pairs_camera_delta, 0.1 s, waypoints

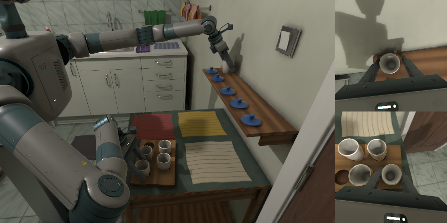R -97 255 781, 52 77 37, -22 54 -82, 60. L 347 -251 1024, 56 67 49, 8 54 -84, 78. Base. Camera 1437, -2 -84 -54

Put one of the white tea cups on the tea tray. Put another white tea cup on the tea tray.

R: position x=+0 y=+0 z=+0 grip=+10 | L: position x=+0 y=-1 z=+0 rotation rx=-0.2 ry=+0.3 rz=+0.2 grip=-4
